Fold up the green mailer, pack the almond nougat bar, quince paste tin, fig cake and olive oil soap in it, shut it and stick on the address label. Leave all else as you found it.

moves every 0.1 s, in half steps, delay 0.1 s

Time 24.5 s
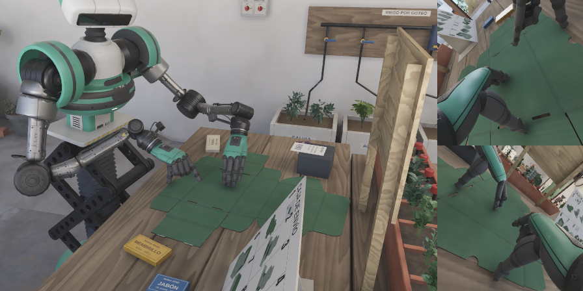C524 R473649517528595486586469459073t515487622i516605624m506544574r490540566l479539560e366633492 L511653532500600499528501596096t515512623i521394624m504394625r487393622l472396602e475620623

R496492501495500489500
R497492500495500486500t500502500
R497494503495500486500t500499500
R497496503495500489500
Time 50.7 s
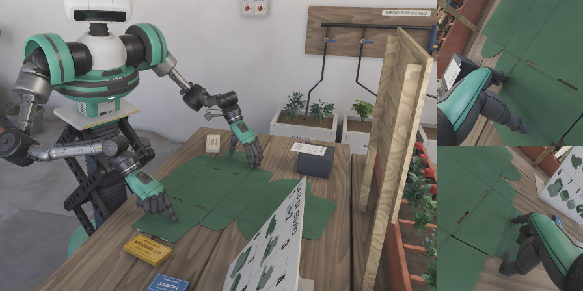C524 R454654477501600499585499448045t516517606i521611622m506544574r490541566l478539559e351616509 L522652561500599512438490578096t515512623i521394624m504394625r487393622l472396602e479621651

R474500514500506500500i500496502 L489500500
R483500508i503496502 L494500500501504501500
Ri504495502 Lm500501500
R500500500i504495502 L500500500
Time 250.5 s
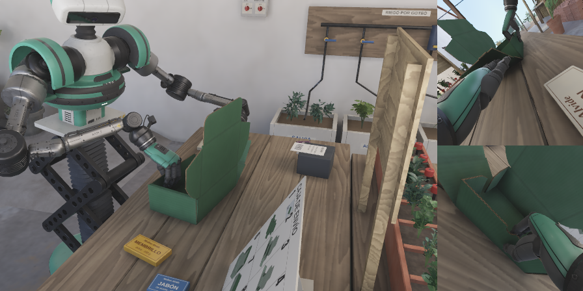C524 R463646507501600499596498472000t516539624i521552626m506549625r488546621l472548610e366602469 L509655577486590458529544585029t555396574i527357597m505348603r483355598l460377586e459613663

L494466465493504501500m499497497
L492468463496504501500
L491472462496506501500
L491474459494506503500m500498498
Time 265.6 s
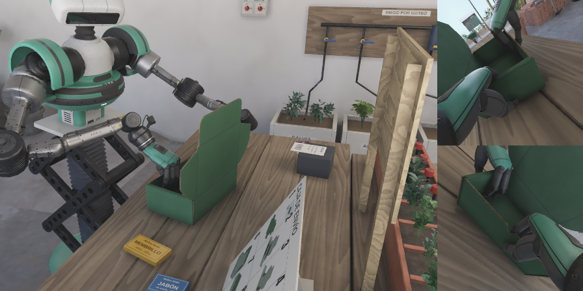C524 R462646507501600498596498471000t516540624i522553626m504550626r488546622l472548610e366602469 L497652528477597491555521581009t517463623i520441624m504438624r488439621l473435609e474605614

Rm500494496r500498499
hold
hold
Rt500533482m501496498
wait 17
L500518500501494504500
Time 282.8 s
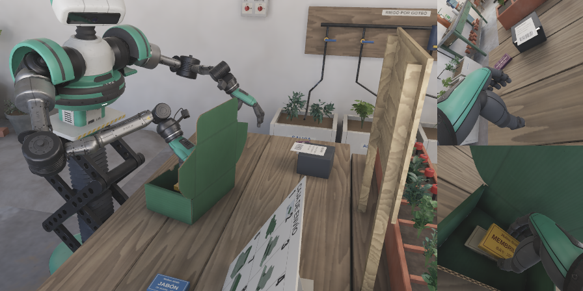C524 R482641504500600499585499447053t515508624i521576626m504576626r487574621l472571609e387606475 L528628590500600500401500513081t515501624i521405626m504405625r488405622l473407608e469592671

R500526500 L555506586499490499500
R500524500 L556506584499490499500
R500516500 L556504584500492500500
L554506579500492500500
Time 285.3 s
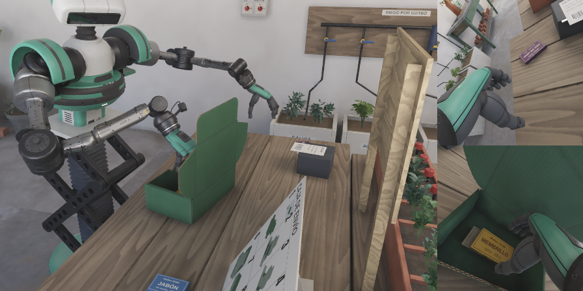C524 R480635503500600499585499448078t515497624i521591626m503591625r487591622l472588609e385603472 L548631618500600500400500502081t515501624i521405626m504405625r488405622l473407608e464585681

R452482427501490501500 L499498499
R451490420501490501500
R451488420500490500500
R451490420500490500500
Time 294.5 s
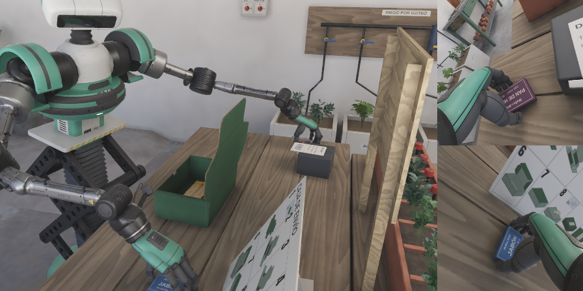C524 R472653409500600499594499467081t516503624i521603625m504596625r487595621l472597606e369598444 L589653590500600500400500492060t515490624i521414625m504416625r488413622l473422609e487595622

Rt500512500i500495501m500498500 Lt500496500i500505500m500499500r500505500l500505500
Rt500519500i500492502m500496500 Lt500501500i500505500r500505500l500505500
Rm500495500r501497500 Lt500497500i500502500m500502500r500506500l500495500
Rt500518499m500493500l500499500 Lt501489499i500504499m500505499
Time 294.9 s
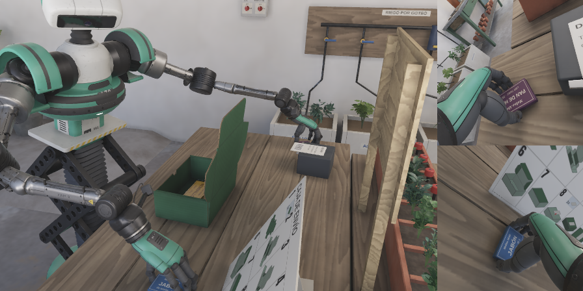C524 R472653409500600500594499467077t516505625i521598626m504596625r487595621l472596607e369598444 L589653590500600500400500492055t515489624i521420626m504417625r488420622l473429609e487595622

Lt501481498i500507499m500506499r500501500
Rr500496501 Lt501481497r500502499
Lt500481497i500509499m500506499l500501500
hold
Li499510499r500502500
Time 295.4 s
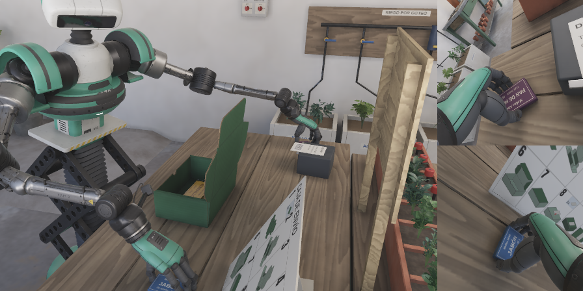C524 R472653409500600499594499467076t516505624i521598627m504595625r487595622l472595607e369598444 L589653590500600500400500492051t516486624i521420625m504420625r488420622l473424609e487595622

Rt499518499m500494500r500498500 L500498500
R500490500 L500488500
R497480500 L499474501
R494468503 L483452508
R489460508 L462434515500504500500e482478570
R486454514500498500500 L439432514500506500500
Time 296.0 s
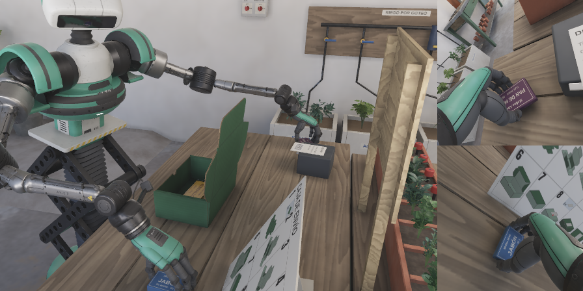C524 R472650409500600500594499467076t515505624i521598627m504595625r487595622l472595607e368597444 L588648591500600500400500492051t516486624i521420625m504420625r487420622l473424609e486594626

R484454515 L421446504500508500500
R484462521500496500500 L411460497499508501500
R483470528500494500500 L407462495499508501500
R482476536500494500500 L407460495500508503500
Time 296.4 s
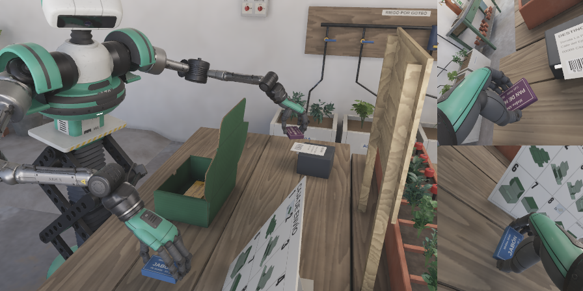C524 R469641412501600499595499468076t515505624i521598627m504595625r487595622l472595607e364594442 L573637592501600500400501497051t516486624i520420625m504420625r487420622l473424609e480589643

R484478541501494501500 L404458495500508503500t499482497i500510499
R485480542501494501500 L407466481500508503500
R487480541500494500500e479482495 L410480464500508503500
R487482538500494500500 L413492450500510503500
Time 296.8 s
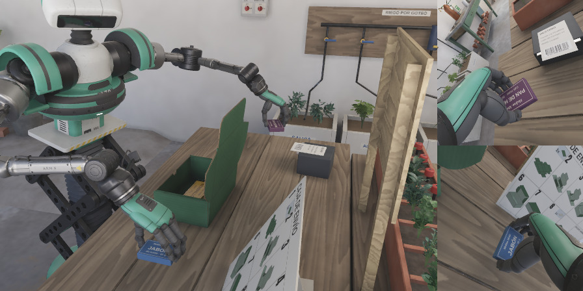C524 R465636420500600499596499473076t515505624i521598627m504595625r487595622l472595607e359591442 L554629591501600500400501502051t515486624i521420625m504420625r487420622l473424609e472578656

R487482538500492500500 L415494446500510503500
R487482541501494501500 L415494446499510501500
R487480541501494501500 L413494445499510501500
R487480541501494499500 L413492445501510501500
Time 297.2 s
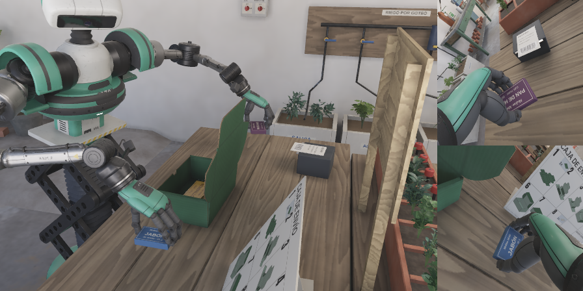C524 R463633427500600499597499477076t515505624i521598627m504595625r487595622l472595607e354588441 L539628581501600500400501508051t515486624i521420625m504420625r487420622l473424609e471575658

R487480541500494500500 L415494443501510501500
R487480541500494500500 L416494445499510501500
R487480538501492501500 L415494446499510501500
R490486527 L423496441501510501500e522546462
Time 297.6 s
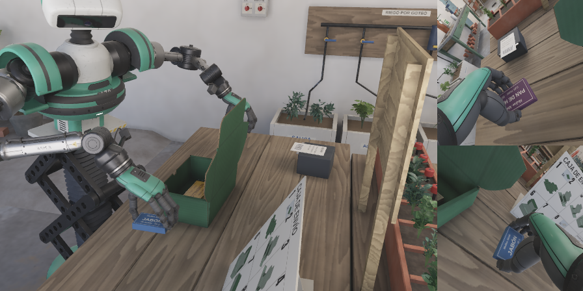C524 R460629437501600499598499481076t515506624i521598627m504596625r487595622l472595607e351586441 L519626568501600500401501516051t515486624i521420625m504420625r487420622l473424609e472579656

L436498431501510501500
L449500418500510500500
R500500500 L454500411499510501500
L459498409500510500500
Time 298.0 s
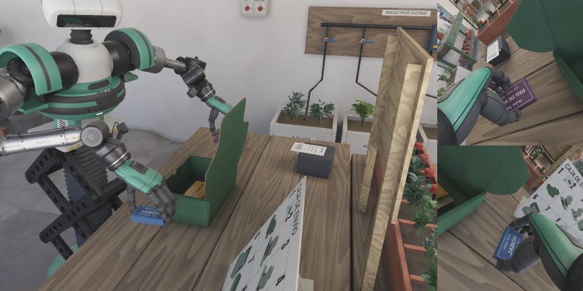C524 R459627441500600500599500483076t515506624i521598627m504596625r487595622l472595607e350585441 L505626555501600500403500523051t515485624i521420625m504420625r487420622l473424609e477591645

L462498409500512500500
L462500409500512500500e522536401
L462502409500510500500
L465504409500508500500
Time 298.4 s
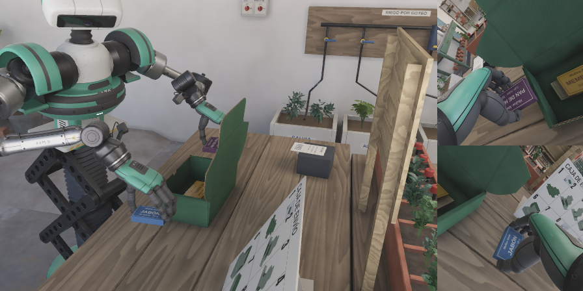C524 R459627441500600500599500483076t515506624i521598627m504595625r487595622l472595607e350585441 L496626535500600500405500531051t515485624i521420625m504420625r487420622l473424609e482602625

L468504409499506501500
L469504407
L471506406499504499500e496504407
L476512415
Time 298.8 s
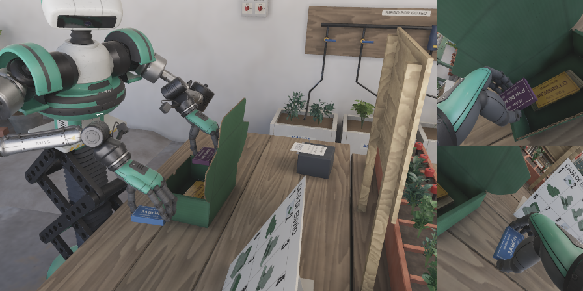C524 R459627441500600500599500483076t515506624i521598627m504595625r487595622l472595607e350585441 L490627519500600500406499534051t515485624i521420625m504420625r487420622l473424609e483607604

L480524430
L484542452499502501500
L491558473
L496556490
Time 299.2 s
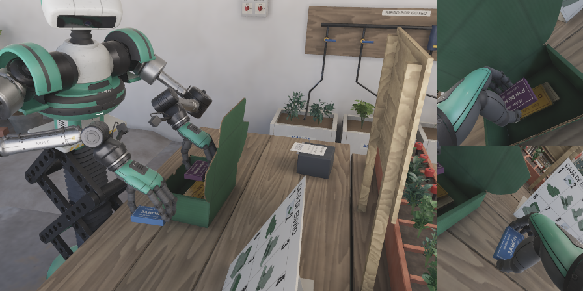C524 R459627441500600500599500483076t515506624i521598627m504595625r487595622l472595607e350585441 L485631502500600501407500536051t515485624i521420625m504420625r487420622l473424609e480608590

L497544497
L500532500e497506508
L500530500
L501520501
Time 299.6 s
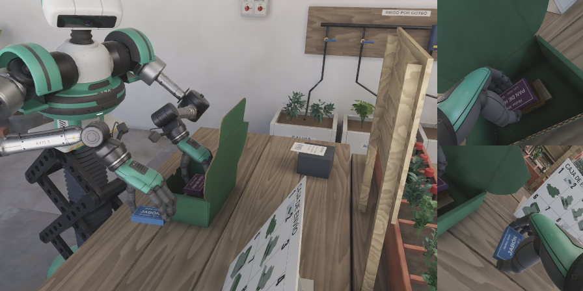C524 R459627441500600500599500483076t515506624i521598627m504595625r487595622l472595607e350585441 L484642499500600500407500537051t515485624i521420625m504420625r487420622l473424609e478611591

hold
hold
Ri499498500m501493500r500497500
hold
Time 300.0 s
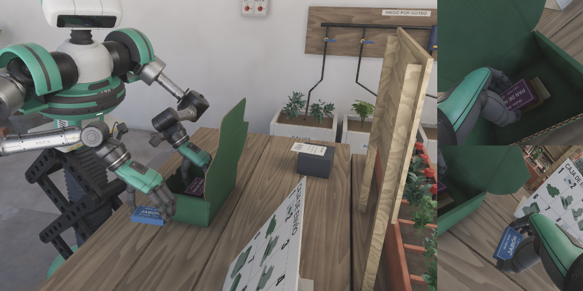C524 R459627441500600500599500483076t515506624i521598627m504595625r487595622l472595607e350585441 L484645499500600500407500537051t515485624i521420625m504420625r487420622l473424609e478611592

Lt500489499i500506500m500504500r500502500
L500502500t500497500i500501500m500501500r500501500
Lt500501500i500499500m500499500r500499500l500499500
Lt500501500i500499500m500498500r500498500l500498500
Lt500501500i500498500m500498500r500497500l500497500
Lt500502500i500497500m500497500r500497500l500497500
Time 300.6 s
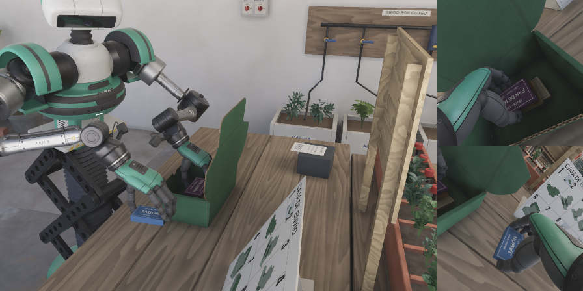C524 R459627441500600500599500483076t515506624i520598626m504595625r487595621l472595607e350585441 L484645499500600500407500537055t515488624i521418625m504418625r487418622l473422609e478611592

Lt500508500i500493500m500494500r500494500l500491500
Lt500512500i500489500m500489500r500489500l500484498
hold
hold
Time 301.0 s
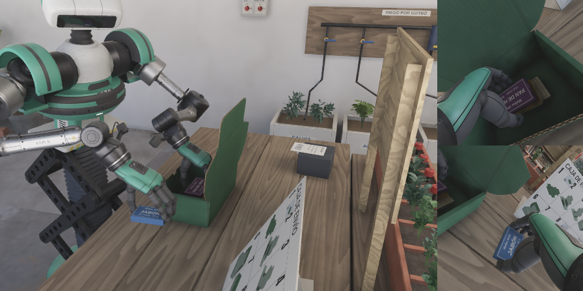C524 R459627441500600500599500483076t515506624i520598626m504595625r487595621l472595607e350585441 L484645499500600500407500537073t514497625i521408626m504409625r487409622l472408608e478612592

Li500499500
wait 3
L500492500
L499472501
L500448503
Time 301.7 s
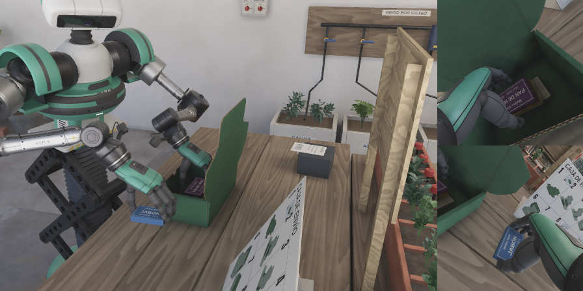C524 R459627441500600500599500483076t515506624i520598626m504595625r487595621l472595607e350585441 L484645499500600500407500537079t514500624i521406625m504406625r487406622l472405607e478611592

L504422510
L508414526499500499500e523472506
Rt498518499i500498500r501496500 L519428554494500500500
R504498510 L528452578490498504500
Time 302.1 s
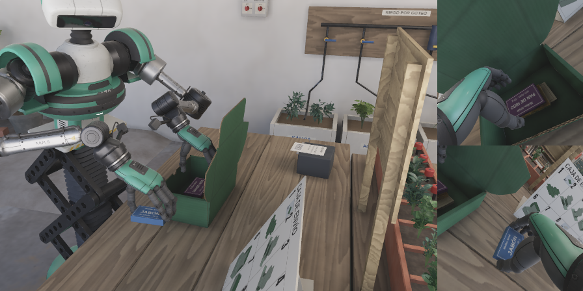C524 R459627441500600500599500483076t515506624i520598626m504595625r487595621l472595607e350585441 L485633501500600500407500537079t515500624i521406625m504406625r487406622l472405607e481608591

R518496541499504499500 L532468591486498505500
R530494571499508499500 L534472595486498505500
R537496584500508500500 L534472598486500505500e495478624
R537496584500508500500 L536472595483498505500
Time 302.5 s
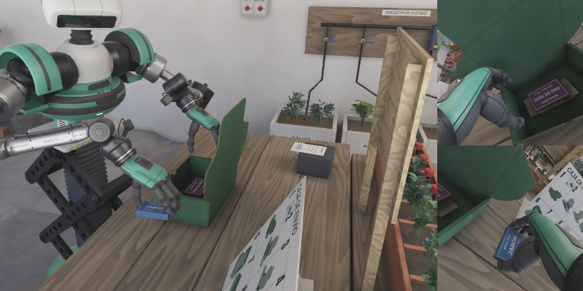C524 R462627448501600500598499481076t514506624i520598627m504595625r487595621l472595607e354588441 L491622519498599490406501535079t515500624i521406625m504406625r487406622l472405607e483606611

R535496583500508500500 L546472591479498507500
R534494584500508500500t500518499r500496501 L556472587474498508500
R534496581500508500500 L561472586470498509500e451404645
R534500578500508500500 L561474580469496508500
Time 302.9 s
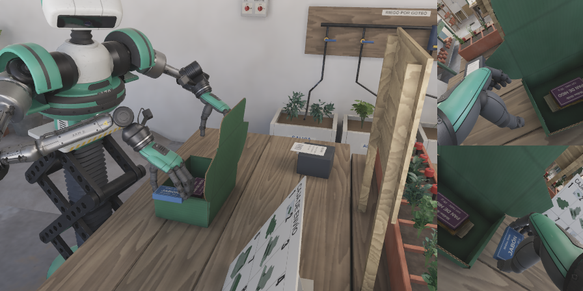C524 R469626463501600500597499476076t514506624i520598627m504595625r487595621l472595607e367596443 L499617535494597477406502535079t515500624i521406625m504406625r487406622l472405607e478597640

R533502571500508500500 L557476570470496507500
R530504566500508500500e562516524 L551478559472498508500
R533502568500506500500t501518499r500497500 L554478545470498509500e460338533
R537502576500506500500 L564476535467496509500
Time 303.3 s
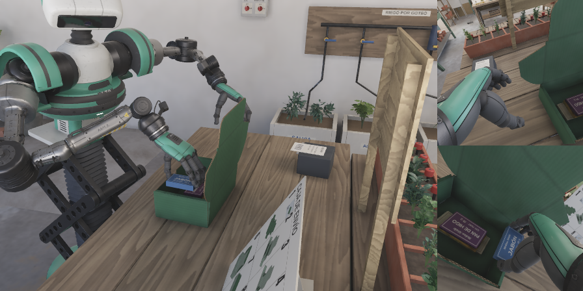C524 R476626479500600500595500470076t514506624i520598627m504595625r487595622l472595607e381601448 L511612550489590457405504532079t515500624i521406625m504406625r487406622l472405607e467566662

R538508577500508500500 L574476528464496509500
R535512571499508499500 L579476518464496509500
R524530554 L581480500464496509500
R516548534 L580484482463496511500
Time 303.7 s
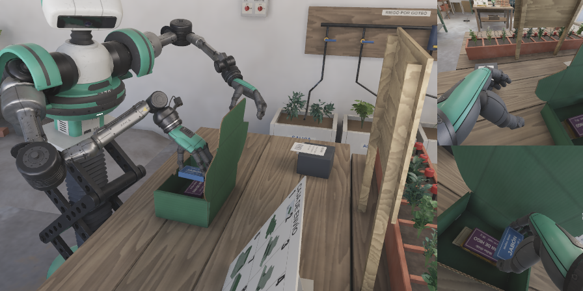C524 R483628494500600500594500465076t515506624i520598627m504595625r487595622l472595607e395605456 L524607556484577438405504530079t515500624i521406625m504406625r487406622l472405607e464554663

R507550516 L556492480473496507500
R503536506 L526498489
R499526501e493502501
R497524500 L497498500500500500500
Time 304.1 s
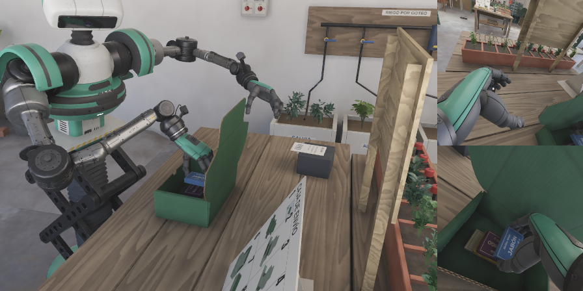C524 R487637501500600499593499464076t515506624i520598627m504595625r487595622l472595607e396608459 L538604553482560423404505526079t515500624i521406625m504406625r487406622l472405607e468571661

R499516499
hold
R500500500
hold
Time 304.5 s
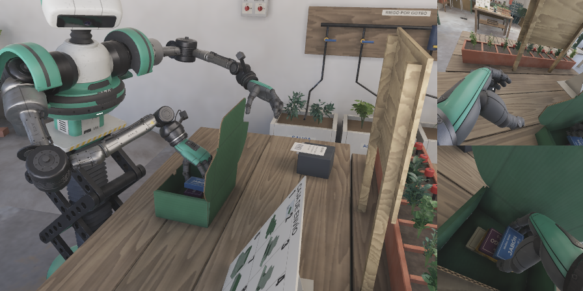C524 R486641501501600499593499464076t515506624i520598627m504595625r487595622l472595607e395609459 L538604553482560422404505527079t515500624i521406625m504406625r487406622l472405607e468571661

Rt500516500i500499500m500494500
R500500500t500507500i500499500m500497500r500499500
R500502500t500499500i500501500m500501500r500501500
Rl500501500
Rt500499500i500502499m500502500r500502500l500502499
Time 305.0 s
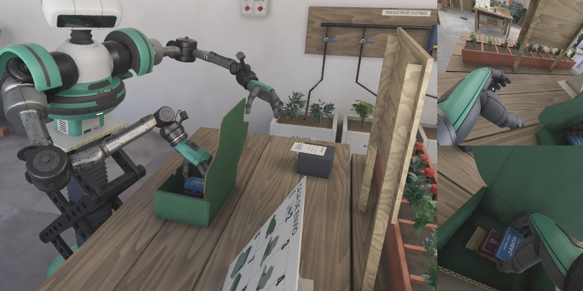C524 R486641500501600499593499464078t515504624i520598627m504596625r487595622l472595607e395609459 L538604552482560423404505527079t515500624i521406625m504406625r487406622l472405607e468571661

Rt500499500m500503500r500503500l500503499
Rt500497500m500504500r500504500l500503499
Rt500488499i500506498m500508500r500507500l500507497
Rt501486498i501509497m500505500l500506496
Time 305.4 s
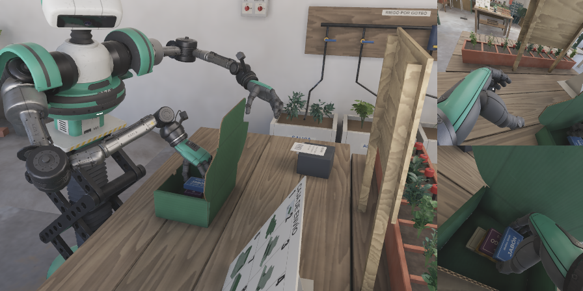C524 R486641501501600499593499464082t515501624i520597627m504599625r487599622l472598606e395609459 L538604552482561423404505527079t515500624i521406625m504406625r487406622l472405607e468571661

Rt500491499i501511497m500502500l500504498
Rt500497500i501507498
Rt500501501
hold
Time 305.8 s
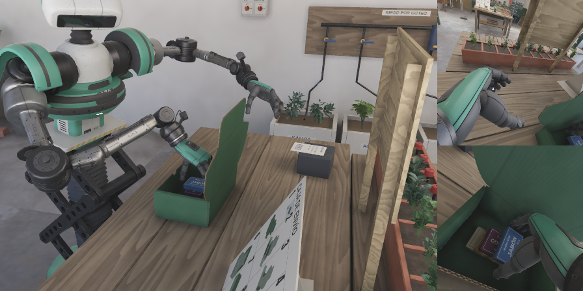C524 R486641501501600499593499464096t515489623i521603625m504604626r487604622l472602603e395609459 L538604552482561423404505527079t515500624i521406625m504406625r487406622l472405607e468571661

hold
R500498500l500499500
R500482500
R500460500i500499501
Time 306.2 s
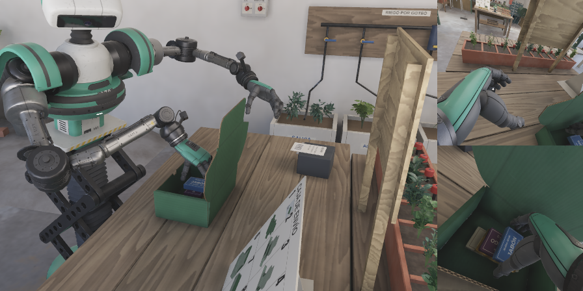C524 R486641501501600499593499464096t515490624i521606624m504604626r487604622l472603603e395609459 L538604552482561423404505527079t515500624i521406625m504406625r487406622l472405607e468571661

R499436499i500498501l500499501
R497418500499500496500
R497406500496500493500l500499501
R499402499496500490500l500501500e523466489
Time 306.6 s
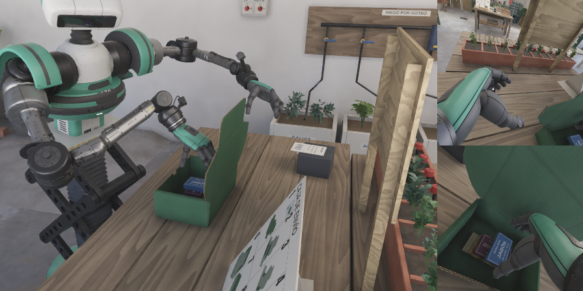C524 R486629500502600499593498464096t515490624i521604625m504604626r487604622l472602604e398606459 L538604552482560423404505527079t515500624i521406625m504406625r487406622l472405607e468571661

R501400496495500489500
R504400493495500486500
R509398494495500486500
R510398496495500486500
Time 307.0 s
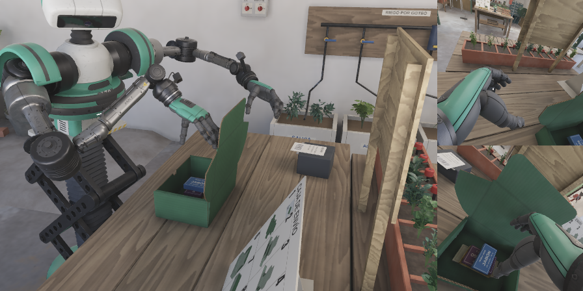C524 R487606499512599495592487464096t515490624i521604625m504604626r487604622l472601604e402599457 L538604552482560423404505527079t515500624i521406625m504406625r487406622l472405607e468571661

R511400492495500486500e527454496
R514404486495500486500
R524412482495500486500
R537422481495500486500
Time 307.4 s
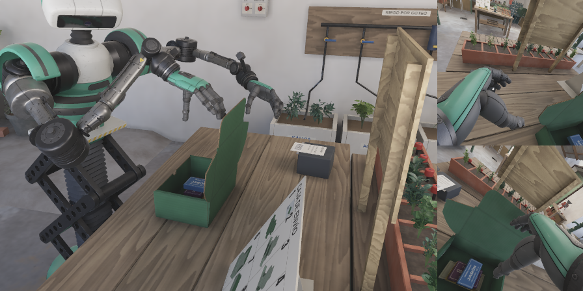C524 R490587497521597491591477465096t515490624i521604625m504604626r487604622l472601604e408590456 L538604553482560423404505527079t515500624i521406625m504406625r487406622l472405607e468571661

R557446473495500486500
R577472465496500490500
R571498467497500494500
R551514478499500496500
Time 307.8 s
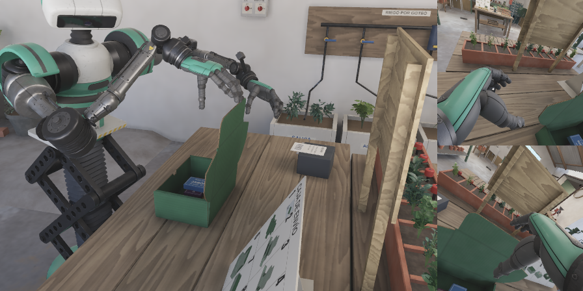C524 R503575491529595488588468466096t515490624i521604625m504604626r487604622l472601604e412584458 L538604553482561423404505526079t515500624i521406625m504406625r487406622l472405607e468571661

R530524488
R519528493
R510522496
Re496500496
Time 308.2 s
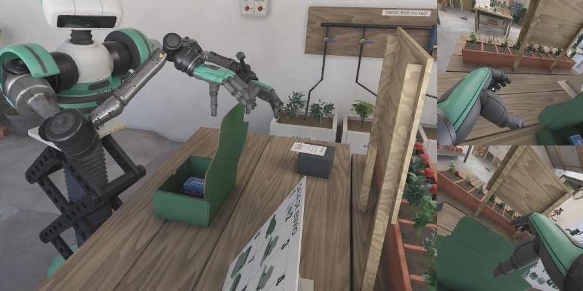C524 R510580488531594488588467466096t515490624i521604625m504604626r487604622l472601604e413585459 L538604552482561423404505526079t515500624i521406625m504406625r487406622l472405607e468571661

hold
hold
Rt500502501i500498501r501499500l500498501
Rt500506501i500494501m500496500r501495500l500495502
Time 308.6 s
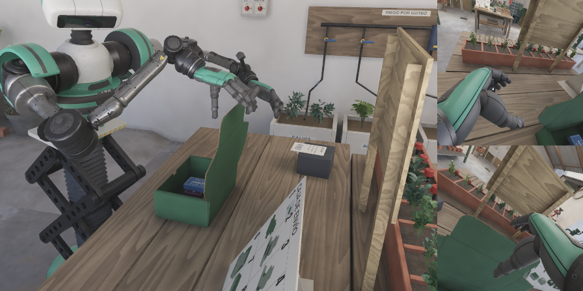C524 R510581488531594488588467466096t515490624i521604625m504604626r487604622l472601604e413585458 L538604552482560423404505527079t515500624i521406625m504406625r487406622l472405607e468571661

Ri500495501l500495502
Ri500499499m500496499r500495500l500495502
Rm500496500r500495500l499494502
Rm500495500r500495500l499494501
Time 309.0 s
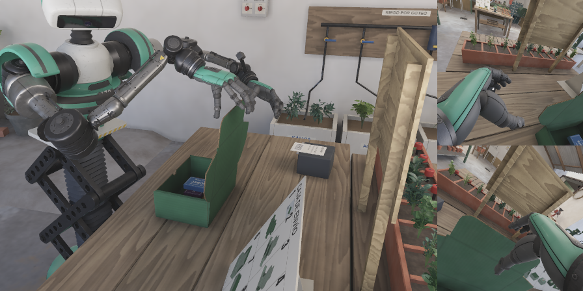C524 R510581488531594488588467466087t515496625i521595627m504600625r488599622l473592608e413585458 L538604552482561423404505527079t515500624i521406625m504406625r487406622l472405607e468571661

Ri500508498m500495500r500495500l499497500
Rt500501499i500509498m500495500r500495500l499501499
Rt500502499m500495500r500495500l499503498
Rt500503499m500495500r500495500l499503498
